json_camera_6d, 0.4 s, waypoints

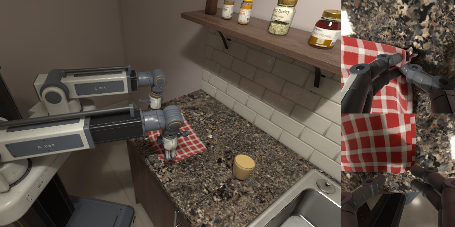R -21 161 892, -12 60 79, 34 77 -54, 36, tips 0 -27 146, 12 26 147, -12 26 147. L -103 23 1110, -20 76 61, -33 -64 69, 0, tips 0 9 144, 12 -2 145, -12 -2 146. Camera 744, 2 -79 -61
{"right": {"position": [-0.021, 0.161, 0.892], "rotation": [0.933, -0.209, 0.295, 0.342, 0.772, -0.535], "gripper": 0.036, "thumb": [0.000, -0.027, 0.146], "index": [0.012, 0.026, 0.147], "middle": [-0.012, 0.026, 0.147]}, "left": {"position": [-0.103, 0.023, 1.110], "rotation": [-0.920, 0.064, -0.387, -0.335, -0.642, 0.689], "gripper": 0.000, "thumb": [0.000, 0.009, 0.144], "index": [0.012, -0.002, 0.145], "middle": [-0.012, -0.002, 0.146]}}

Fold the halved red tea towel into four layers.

{"right": {"position": [-0.002, 0.133, 0.923], "rotation": [0.924, -0.272, 0.271, 0.381, 0.731, -0.566], "gripper": 0.023, "thumb": [0.000, -0.017, 0.142], "index": [0.012, 0.017, 0.144], "middle": [-0.012, 0.017, 0.144]}, "left": {"position": [-0.103, 0.021, 1.108], "rotation": [-0.929, 0.055, -0.367, -0.338, -0.534, 0.775], "gripper": 0.000, "thumb": [0.000, -0.020, 0.125], "index": [0.012, 0.019, 0.133], "middle": [-0.012, 0.022, 0.131]}}
